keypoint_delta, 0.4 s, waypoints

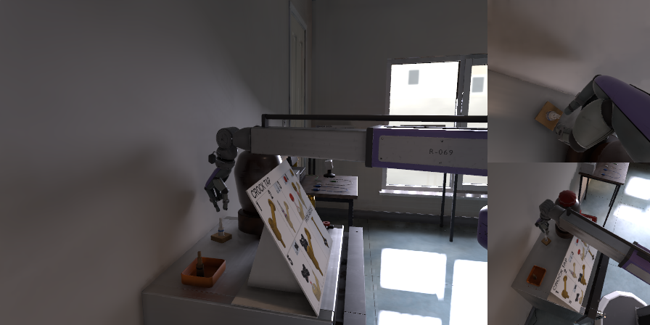R -82 333 1117, 28 93 -23, -72 36 59, 5, tips 15 31 122, 16 65 123, 6 36 87, -9 31 78, -18 32 71. Base. Camera 1324, 0 16 99, 100 2 0

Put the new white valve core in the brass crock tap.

R498534498496502504502498499t500501500i500498500m500500499r500500499l500500500 B500500500
